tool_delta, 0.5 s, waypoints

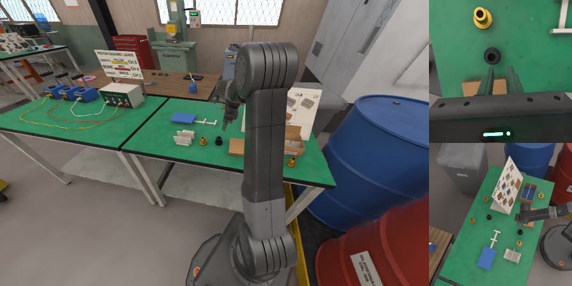R 55 489 659, -23 97 8, 15 -4 99, 24. Base. Camera 602, 0 68 73, 100 0 0

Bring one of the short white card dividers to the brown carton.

R691498574502520505500
